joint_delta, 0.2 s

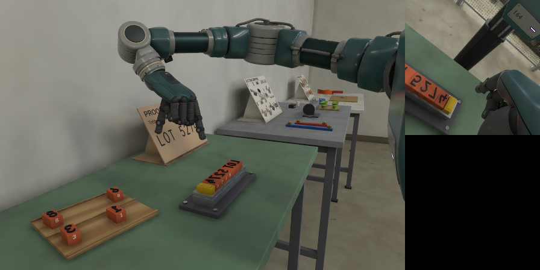R joints 103 18 -100 69 132 -113 -126, 507 -41 1072, 1 0 -100, -100 -3 -1, 71, tips 15 -12 123, 15 104 124, 6 44 75, -10 40 67, -21 39 60. Torso joints 701. Camera 156 481 1227, 47 -84 -25, -87 -48 -1

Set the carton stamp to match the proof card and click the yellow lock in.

done
